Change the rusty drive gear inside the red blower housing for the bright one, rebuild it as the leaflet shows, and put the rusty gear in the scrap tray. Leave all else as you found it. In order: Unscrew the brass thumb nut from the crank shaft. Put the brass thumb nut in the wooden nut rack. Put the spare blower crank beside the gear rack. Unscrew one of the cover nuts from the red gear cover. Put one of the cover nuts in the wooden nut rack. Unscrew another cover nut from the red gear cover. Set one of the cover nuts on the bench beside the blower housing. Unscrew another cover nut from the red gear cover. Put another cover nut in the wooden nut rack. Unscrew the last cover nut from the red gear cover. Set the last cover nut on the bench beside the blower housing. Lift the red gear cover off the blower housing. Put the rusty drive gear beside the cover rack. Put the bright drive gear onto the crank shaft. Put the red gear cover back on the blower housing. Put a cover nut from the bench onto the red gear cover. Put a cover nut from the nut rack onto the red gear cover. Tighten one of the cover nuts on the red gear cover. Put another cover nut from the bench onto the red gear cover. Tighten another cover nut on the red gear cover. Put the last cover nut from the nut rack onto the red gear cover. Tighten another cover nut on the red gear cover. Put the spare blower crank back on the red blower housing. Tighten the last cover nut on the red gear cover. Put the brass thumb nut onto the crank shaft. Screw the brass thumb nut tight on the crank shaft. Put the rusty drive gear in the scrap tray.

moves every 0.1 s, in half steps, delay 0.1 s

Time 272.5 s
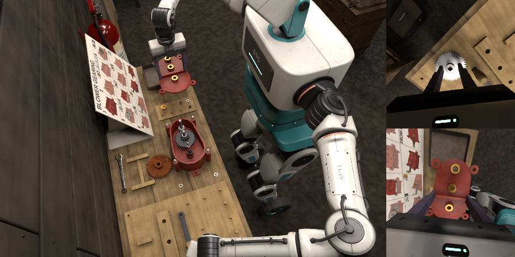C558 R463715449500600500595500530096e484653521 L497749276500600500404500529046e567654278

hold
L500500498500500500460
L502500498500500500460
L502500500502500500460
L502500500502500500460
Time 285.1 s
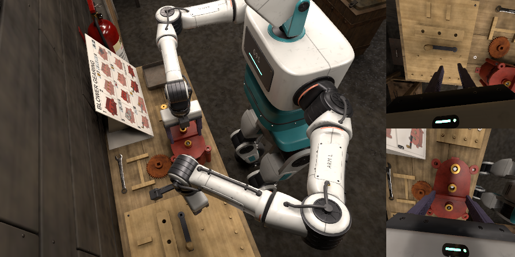C558 R476729381500600500595500530096e467657456 L484720315500600500447500585044e551643283

R502502500
R502502500
R500502500
R500500500
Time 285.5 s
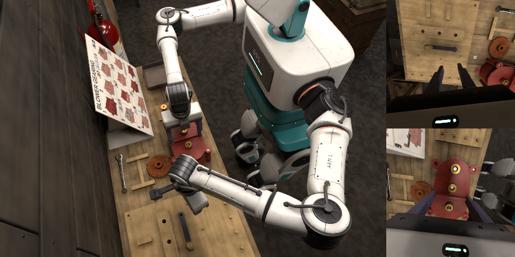C558 R476731381500600500595500530096e467658456 L484720315500600500447500585044e551643283

R500500500
R502502500
R502502502
R500502500
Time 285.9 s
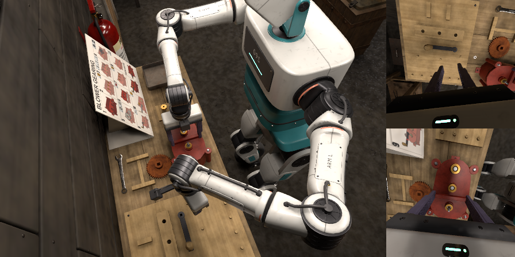C558 R476734381500600500595500530096e467660455 L484720315500600500447500585044e551643283

R500502500
R502500500
R502502500
hold
hold
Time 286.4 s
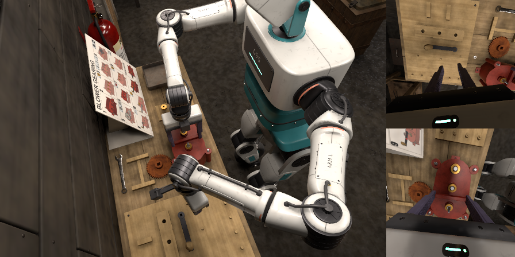C558 R476734381500600500595500530096e467660455 L484720315500600500447500585044e551643283

R500492500
hold
hold
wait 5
R502500500500500500514 L502500500500500500481
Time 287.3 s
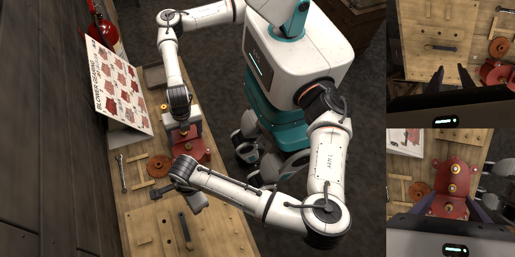C558 R476734381500600500595500530096e467660455 L484720315500600500447500585044e551643283

R502500500500500500509
hold
hold
hold
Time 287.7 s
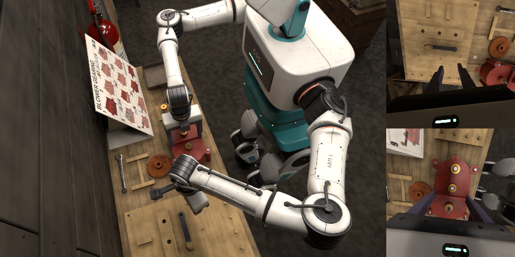C558 R476734381500600500595500530105e467660455 L484720315500600500447500585038e551643283

R500500502
R500498502 L498498502
R500482500 L494488509
R500460502 L490480522
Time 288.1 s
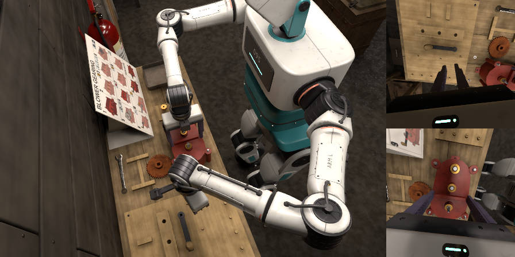C558 R476734381500600500595500530105e467660455 L484720315500600500447500585025e551643283

R498444510500492500500 L477496547
R498438520500478500500 L465520569
R499458549500444500500 L458536582
R499486581500410500500 L458544584e425502543
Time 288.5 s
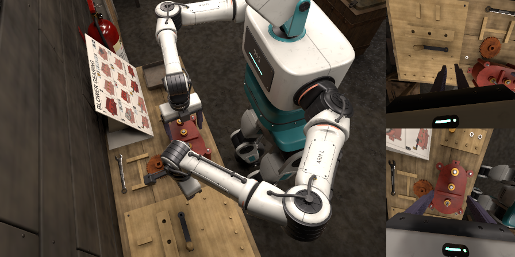C558 R476722384500600500591500542105e467654458 L478721326501600500447501585025e543642287

R498504597500394500500 L461556578
R497514601502388500500 L468568563
R498518599502388500500 L481572537502500502500
R500518600502388498500 L493570515
